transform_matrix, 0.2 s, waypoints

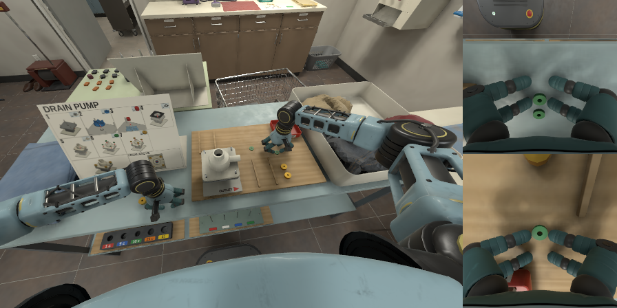R 520 -278 5, 0 0 -100, 0 100 0, 21, tips 19 -18 109, 19 18 109, -19 19 109, -19 -18 109. L 346 194 -7, 0 0 -100, 0 100 0, 21, tips 19 18 109, 19 -18 109, -19 -19 109, -19 19 109. Base. Head -9 54. Camera 125 -11 582, 57 -9 -82, -15 -99 0
right matrix: -1.000 0.004 0.000 0.520 0.004 1.000 0.003 -0.278 0.000 0.003 -1.000 0.005; gripper: 0.021; thumb: 0.019 -0.018 0.109; index: 0.019 0.018 0.109; middle: -0.019 0.019 0.109; ring: -0.019 -0.018 0.109
left matrix: -1.000 0.004 -0.001 0.346 0.004 1.000 -0.001 0.194 0.001 -0.001 -1.000 -0.007; gripper: 0.021; thumb: 0.019 0.018 0.109; index: 0.019 -0.018 0.109; middle: -0.019 -0.019 0.109; ring: -0.019 0.019 0.109
base: 0.000 0.000 0.000
head: -0.152 0.951

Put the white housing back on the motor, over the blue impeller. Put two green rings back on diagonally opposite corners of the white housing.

right matrix: -1.000 0.001 0.004 0.520 0.001 1.000 0.003 -0.277 -0.004 0.003 -1.000 0.004; gripper: 0.011; thumb: 0.019 -0.013 0.109; index: 0.019 0.013 0.109; middle: -0.019 0.014 0.109; ring: -0.019 -0.013 0.109
left matrix: -1.000 0.010 0.000 0.346 0.010 1.000 -0.002 0.193 0.000 -0.002 -1.000 -0.007; gripper: 0.011; thumb: 0.019 0.013 0.109; index: 0.019 -0.013 0.109; middle: -0.019 -0.014 0.109; ring: -0.019 0.015 0.110
